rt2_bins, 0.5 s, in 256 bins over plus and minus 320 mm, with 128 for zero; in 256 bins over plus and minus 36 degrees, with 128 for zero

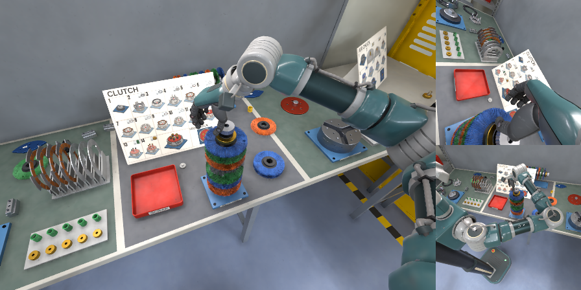R 526 -8 314, 0 -2 -100, 51 86 -1, 40, tips 23 27 123, 22 81 126, 4 81 126, -12 82 122, -28 83 109. Base. Head -3 49. Camera 130 -4 692, 66 -4 -75, -6 -100 0

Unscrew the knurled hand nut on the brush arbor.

0 127 114 129 128 128 128 92 126 124 128 128 128 128 128 128 128 128 128 128 128 128 128 128 128 127 128 128
